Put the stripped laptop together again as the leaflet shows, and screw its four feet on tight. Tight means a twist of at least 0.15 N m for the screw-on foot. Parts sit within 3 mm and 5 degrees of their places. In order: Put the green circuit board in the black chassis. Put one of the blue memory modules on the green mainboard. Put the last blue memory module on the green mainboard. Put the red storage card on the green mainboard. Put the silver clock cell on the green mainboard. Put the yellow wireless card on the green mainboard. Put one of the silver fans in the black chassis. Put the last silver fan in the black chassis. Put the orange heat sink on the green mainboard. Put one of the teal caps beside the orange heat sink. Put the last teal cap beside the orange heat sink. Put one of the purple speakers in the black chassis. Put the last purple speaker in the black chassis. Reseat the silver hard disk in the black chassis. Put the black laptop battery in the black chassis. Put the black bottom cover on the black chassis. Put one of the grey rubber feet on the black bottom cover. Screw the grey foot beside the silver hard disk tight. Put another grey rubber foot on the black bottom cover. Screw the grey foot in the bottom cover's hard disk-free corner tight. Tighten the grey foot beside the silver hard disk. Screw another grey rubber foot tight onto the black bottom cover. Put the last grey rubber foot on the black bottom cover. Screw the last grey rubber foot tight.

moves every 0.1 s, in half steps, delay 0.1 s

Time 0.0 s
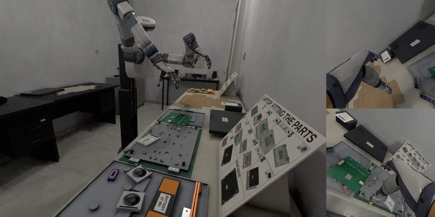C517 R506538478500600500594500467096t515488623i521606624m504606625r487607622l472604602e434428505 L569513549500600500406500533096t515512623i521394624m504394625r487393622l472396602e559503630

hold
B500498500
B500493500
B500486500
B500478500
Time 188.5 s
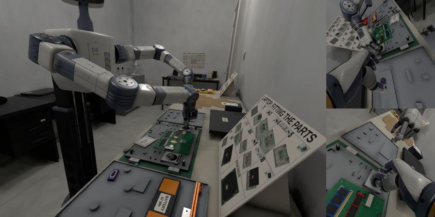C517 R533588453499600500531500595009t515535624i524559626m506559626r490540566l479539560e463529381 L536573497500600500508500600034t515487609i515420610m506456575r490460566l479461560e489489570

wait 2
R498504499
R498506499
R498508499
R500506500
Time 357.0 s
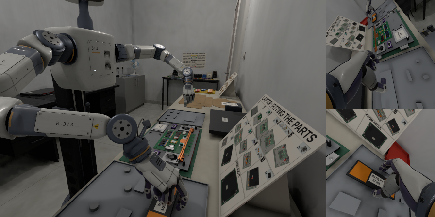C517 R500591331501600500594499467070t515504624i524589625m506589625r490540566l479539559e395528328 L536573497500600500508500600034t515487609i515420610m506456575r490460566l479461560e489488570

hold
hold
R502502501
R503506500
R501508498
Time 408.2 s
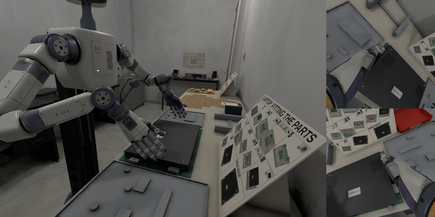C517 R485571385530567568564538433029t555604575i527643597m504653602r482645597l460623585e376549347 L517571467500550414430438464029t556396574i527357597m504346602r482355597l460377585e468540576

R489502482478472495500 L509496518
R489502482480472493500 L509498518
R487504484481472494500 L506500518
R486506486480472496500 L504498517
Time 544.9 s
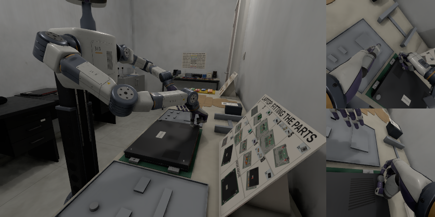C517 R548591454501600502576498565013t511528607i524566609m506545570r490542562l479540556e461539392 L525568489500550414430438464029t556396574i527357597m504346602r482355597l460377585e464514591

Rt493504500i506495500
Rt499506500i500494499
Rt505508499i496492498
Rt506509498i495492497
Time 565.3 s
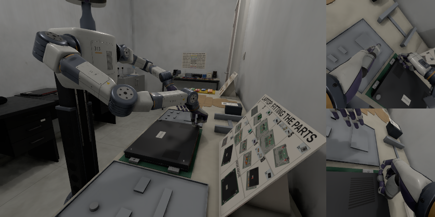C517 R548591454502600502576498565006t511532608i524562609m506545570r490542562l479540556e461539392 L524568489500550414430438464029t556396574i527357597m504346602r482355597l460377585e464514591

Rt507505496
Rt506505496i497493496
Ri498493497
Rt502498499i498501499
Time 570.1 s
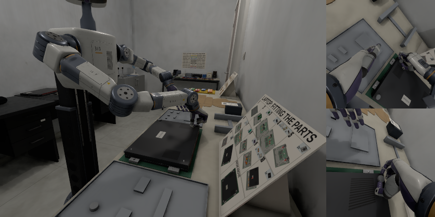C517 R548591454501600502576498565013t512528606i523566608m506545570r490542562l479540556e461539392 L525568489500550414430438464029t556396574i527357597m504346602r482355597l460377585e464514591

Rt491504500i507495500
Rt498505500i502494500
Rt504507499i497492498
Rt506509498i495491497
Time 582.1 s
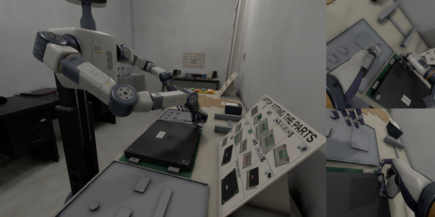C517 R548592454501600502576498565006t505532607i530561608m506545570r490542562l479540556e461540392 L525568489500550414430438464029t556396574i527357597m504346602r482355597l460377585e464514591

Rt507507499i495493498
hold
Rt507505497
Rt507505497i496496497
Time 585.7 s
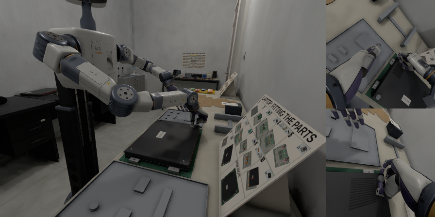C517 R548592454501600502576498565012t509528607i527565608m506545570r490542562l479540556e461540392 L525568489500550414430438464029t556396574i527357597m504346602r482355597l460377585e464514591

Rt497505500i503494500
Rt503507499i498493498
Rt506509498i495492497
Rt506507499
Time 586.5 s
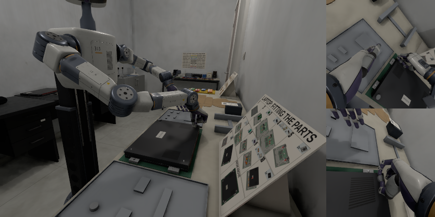C517 R547591454502600502576498565005t509532608i526560609m506545570r490542562l479540556e460540392 L524568489500550414430438464029t556396574i527357597m504346602r482355597l460377585e464514591

Rt508505497i495495497
Rt507505496i495494496
Rt507505496
Ri498493496
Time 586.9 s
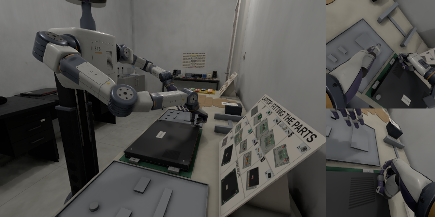C517 R547591454502600502576498565008t515531608i519563609m506545570r490542562l479540556e460540392 L524568489500550414430438464029t556396574i527357597m504346602r482355597l460377585e464514591

Rt502499499i498500499
Rt502498499i499503500
Rt501497499i500504500
Rt498498499i502503500
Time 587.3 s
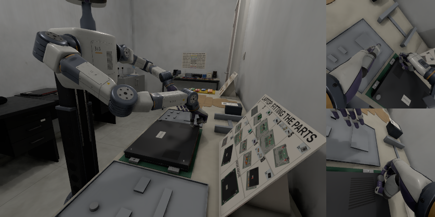C517 R548592454502600502576498565012t517528607i518566609m506545570r490542562l479540556e461540392 L525568489500550414430438464029t556396574i527357597m504346602r482355597l460377585e464515591

Rt493499500i507500500
Rt489502500i511497500
Rt489503500i510495500
Rt494504500i505495499
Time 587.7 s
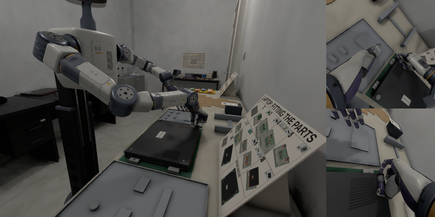C517 R548592454501600502576498565011t507529606i529564609m506545570r490542562l479540556e461540392 L525568489500550414430438464029t556396574i527357597m504346602r482355597l460377585e464514591

Rt500506499i499494498
Rt505508499i496492498
Rt506509498i495492498
Rt506506499i496495499
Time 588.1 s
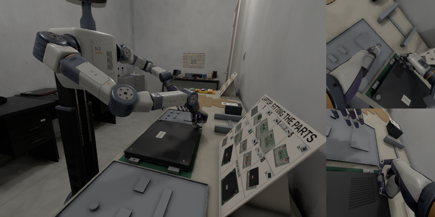C517 R548591454502600502576498565003t506533607i528558608m506545570r490542562l479540556e461540392 L525568489500550414430438464029t556396574i527357597m504346602r482355597l460377585e464514591

Rt506505498
Rt507505497i496496497
Rt508505497i496496497
Rt509505497i495496497
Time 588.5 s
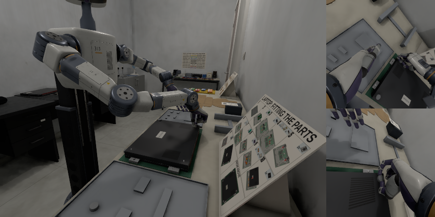C517 R547591454502600502576498565005t509532608i526561609m506545570r490542562l479540556e461539392 L524568489500550414430438464029t556396574i527357597m504346602r482355597l460377585e464514591

Rt508505496i495495496
Rt507505496i495494496
Rt506505496
hold
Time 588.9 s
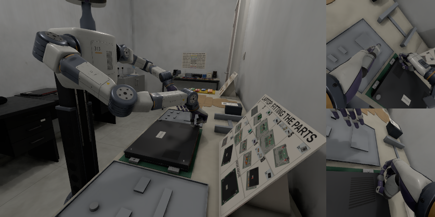C517 R547591454502600502576498565008t516531607i519563609m506545570r490542562l479540556e460540392 L524568489500550414430438464029t556396574i527357597m504346602r482355597l460377585e464514591

Rt502498499i499501499
Rt501497499i500504499
Rt499497499i501504500
Rt495499500i505502501
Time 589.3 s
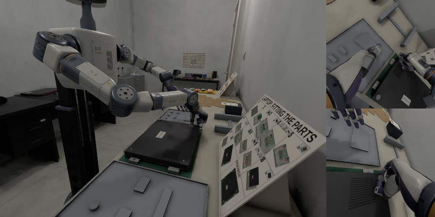C517 R548592454501600502576498565013t518528606i518566608m506545570r490542562l479540556e461540392 L525568489500550414430438464029t556396574i527357597m504346602r482355597l460377585e464515591

Rt490501500i509499500
Rt488502500i511496500
Rt491503500i507495500
Rt498505500i502494499
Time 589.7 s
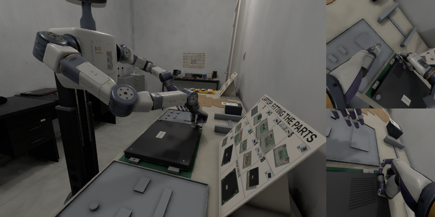C517 R548592454501600502576498565010t505529606i530563608m506545570r490542562l479540556e461540392 L525568489500550414430438464029t556396574i527357597m504346602r482355597l460377585e464514591

Rt503508499i496492498
Rt506509498i495491497
Rt506507498i496494498
Rt506506498
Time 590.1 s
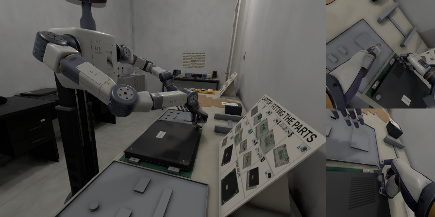C517 R548592454502600502576498565003t506533607i528558608m506545570r490542562l479540556e461540392 L525568489500550414430438464029t556396574i527357597m504346602r482355597l460377585e464514591

Rt507505498i496496498
Rt508505497i495496497
Rt508505497i494496497
Rt509505497
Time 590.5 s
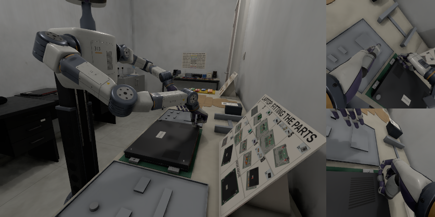C517 R547591454502600502576498565006t510532608i524561609m506545570r490542562l479540556e461539392 L524568489500550414430438464029t556396574i527357597m504346602r482355597l460377585e464514591

Rt508505496i496494496
Rt507505496i496493496
hold
Rt503505497i499494497
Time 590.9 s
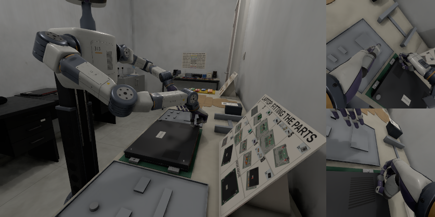C517 R548591454502600502576498565009t516531608i518563609m506545570r490542562l479540556e460540392 L525568489500550414430438464029t556396574i527357597m504346602r482355597l460377585e464514591

Rt501501498i500499498
Rt501498499i500503500
R500502503t501497499i500504500
hold
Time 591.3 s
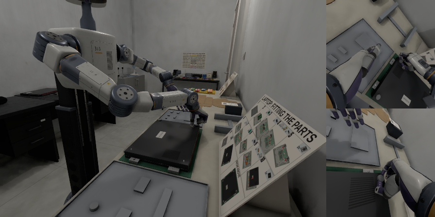C517 R548592454501600502576498565012t517528607i518566608m506545570r490542562l479540556e461540392 L525568489500550414430438464029t556396574i527357597m504346602r482355597l460377585e464515591

hold
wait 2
Rm500500501
Rt499499500i499501499m500499504r500500502l500499502
Rl500498503
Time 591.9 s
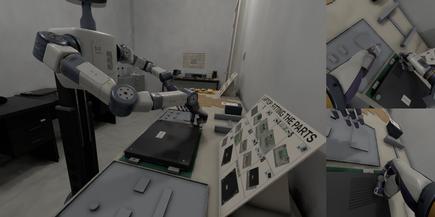C517 R548592454501600502576498565014t518527606i518567608m506545571r490542562l479540556e461540392 L525568489500550414430438464029t556396574i527357597m504346602r482355597l460377585e464514591

Rt500505500i500495500m500499503r500498504l500499503
Ri501495500
Ri501495500
Rt500498500
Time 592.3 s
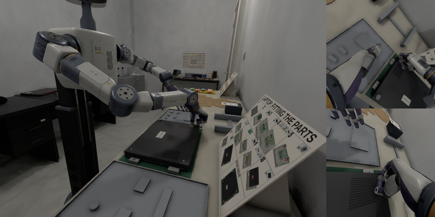C517 R548592454502600502576498565009t517529607i518564608m506544574r490540566l479539559e461540392 L525568489500550414430438464029t556396574i527357597m504346602r482355597l460377585e464514591

Rt500500499i500498499r500500499
Rt500503498i500496498m500500497r500500497l500501498
Rt500505498i500495498l501500497
Rt501506498i501495498m500500497r500500497l501500497
Ri501494498m500500497r500500497l501500498
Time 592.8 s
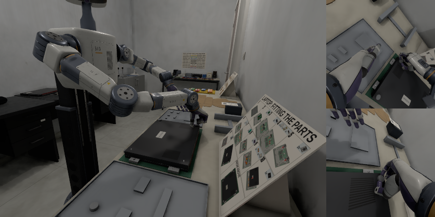C517 R548592454502600502576498565009t517529606i518563608m506544571r490540563l479539557e461540392 L525568489500550414430438464029t556396574i527357597m504346602r482355597l460377585e464514591

Rm500500497r500500497l500500498
Rm500500497r500500497l500500498
Rm500500497r500500497l500500498
hold
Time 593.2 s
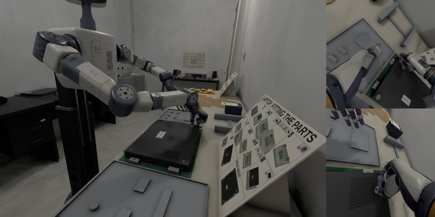C517 R548592454502600502576498565009t518529607i518563608m507544568r490540560l479539554e461539392 L525568489500550414430438464029t556396574i527357597m504346602r482355597l460377585e464514591

Rm500500497r500501498l500501498
hold
hold
Rm500501498r499501499l500501499
hold
hold
Rr500501499l500501499
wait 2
Ri501495498m500500501r500500501l500500501
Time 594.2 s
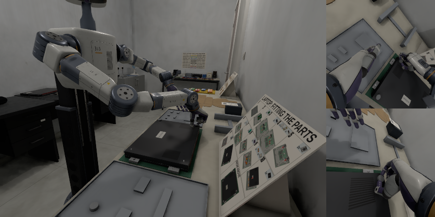C517 R548592454501600502576498565009t518529607i518563608m507545563r490542556l478542551e461539392 L525568489500550414430438464029t556396574i527357597m504346602r482355597l460377585e464514591

Rt500500499i500502500m500500502r500499502l500499502
Rt500497500i500505500m500500503r500499503
Rt497498500i504504500l501499502
Rt492499500i508501500m500500502r500500502
Rt488502500i511497500m500500502r500500502l501500502
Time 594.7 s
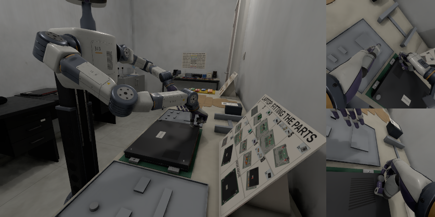C517 R548592454501600502576498565013t514527607i522567608m506545566r490541559l479541554e461540393 L525568489500550414430438464029t556396574i527357597m504346602r482355597l460377585e464514591

Rt489503500i509496500
Rt495504500i504495500m500500502
Rt501507499i498493498r500500501
Rt505509498i495491497l500500501
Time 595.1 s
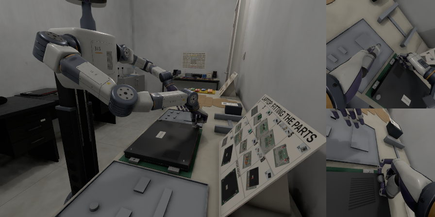C517 R548592454501600502576498565006t505532607i530561607m506545568r490541561l479541555e461540392 L525568489500550414430438464029t556396574i527357597m504346602r482355597l460377585e464514591

Rt507507499
Rr500500501
Rt507505498i496496498
Rt507505498i495496498m500500501
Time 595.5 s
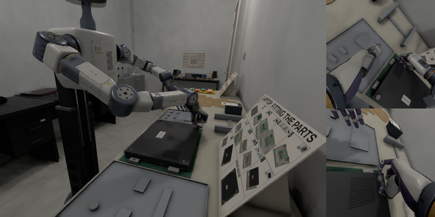C517 R548591454502600502576498565004t507533607i528559608m506545569r490541562l479541556e461539392 L525568489500550414430438464029t556396574i527357597m504346602r482355597l460377585e464514591

Rt508505497i495496497
Rt508505497i495496497
Rt508505496i495495496
Rt507505496
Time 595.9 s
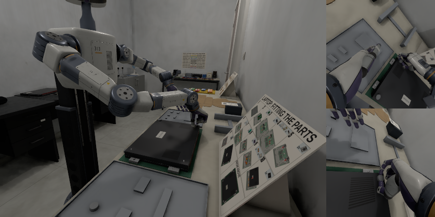C517 R547591454502600502576498565007t514532608i522563608m506545569r490541562l479541556e461539392 L524568489500550414430438464029t556396574i527357597m504346602r482355597l460377585e464514591

Rt506506497i497493497
Rt502498499i497499500
Rt502498499i499502500
Rt501497499i500505500
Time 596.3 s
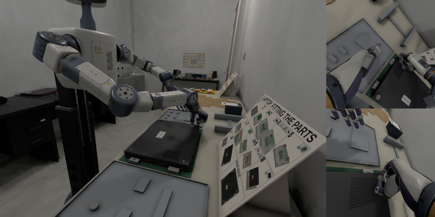C517 R548591454502600502576498565010t517529607i518563608m506545569r490541562l479541556e461540392 L525568489500550414430438464029t556396574i527357597m504346602r482355597l460377585e464515591

Rt499498500i502504500
Rt494499500i506502500
Rt489501500i510498500
Rt488503500i511496500
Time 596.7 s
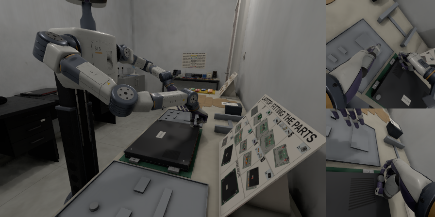C517 R548592454501600502576498565013t512527607i524567608m506545569r490541562l479541556e461540393 L525568489500550414430438464029t556396574i527357597m504346602r482355597l460377585e464514591

Rt492504500i506495500
Rt499506500i500493499
Rt504508499i496492498
Rt506509498i495492497
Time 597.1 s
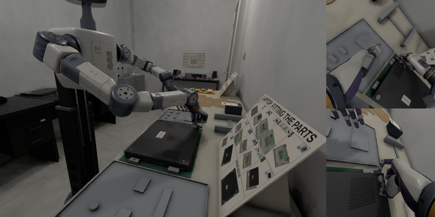C517 R548592454501600502576498565004t505532607i528559607m506545569r490541562l479541556e461540392 L525568489500550414430438464029t556396574i527357597m504346602r482355597l460377585e464514591

Rt506506498
Rt507505498
Ri496496497
Rt508505497i495496497
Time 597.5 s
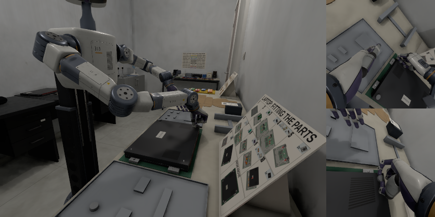C517 R548591454502600502576498565004t508533608i527559608m506545569r490541562l479541556e461539392 L525568489500550414430438464029t556396574i527357597m504346602r482355597l460377585e464514591

Rt508505497i494496497
Rt509505497i495495497
Rt508505496i496494496
Ri497493496
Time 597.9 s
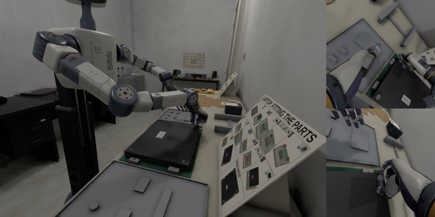C517 R548591454502600502576498565007t515531608i521563609m506545569r490541562l479541556e461540392 L524568489500550414430438464029t556396574i527357597m504346602r482355597l460377585e464514591

Rt505506497i498493497
Rt502498499i498501499
Rt502497499i499504500
Rt500497499i500505500
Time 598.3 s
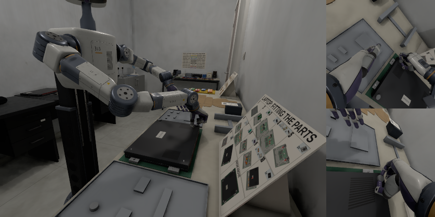C517 R548592454501600502576498565011t517528607i518564608m506545569r490541562l479541556e461540392 L525568489500550414430438464029t556396574i527357597m504346602r482355597l460377585e464515591

Rt496499500i504503500
Rt491501500i509499500
Rt488502500i511496500
Rt490503500i508495500
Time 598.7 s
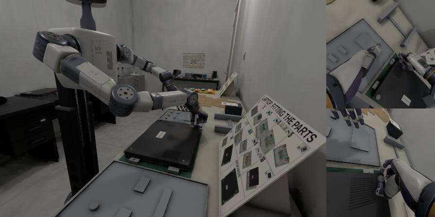C517 R548592454501600502576498565012t509528607i527566608m506545569r490541562l479541556e461540393 L525568489500550414430438464029t556396574i527357597m504346602r482355597l460377585e464514591

Rt496505499i503494499
Rt503508499i498493498
Rt506509498i495492497
Rt507507499
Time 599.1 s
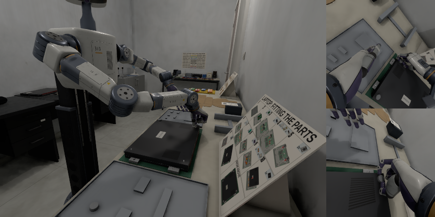C517 R548592454501600502576498565003t506533607i528558607m506545569r490541562l479541556e461540392 L525568489500550414430438464029t556396574i527357597m504346602r482355597l460377585e464514591

hold
Rt507505498i496496498
Rt507505497i495496497
Rt508505497i495496497
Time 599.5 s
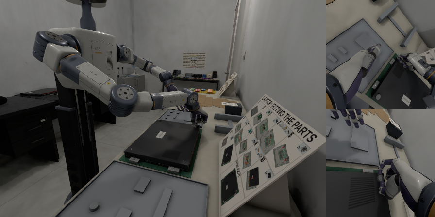C517 R548591454502600502576498565005t509532608i526560608m506545569r490541562l479541556e461539392 L525568489500550414430438464029t556396574i527357597m504346602r482355597l460377585e464514591

Rt508505497i495495497
Rt508505497i495494497
Ri496494497
Rt506506497
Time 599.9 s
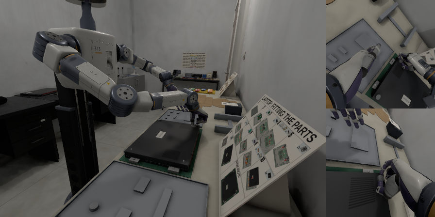C517 R548591454502600502576498565008t515531608i520563609m506545569r490541562l479541556e461539392 L524568489500550414430438464029t556396574i527357597m504346602r482355597l460377585e464514591

Rt502499499i498500499
Rt502498499i499503500
Rt501497499i499505500
Rt498498499i502504500
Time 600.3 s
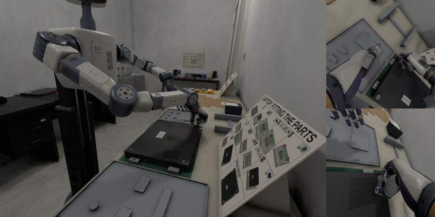C517 R548592454501600502576498565012t517528607i518565608m506545569r490541562l479541556e461540392 L525568489500550414430438464029t556396574i527357597m504346602r482355597l460377585e464515591

Rt493499500i507501500
Rt489502500i511497500
Rt489503500i510495500
Rt494504500i505495499
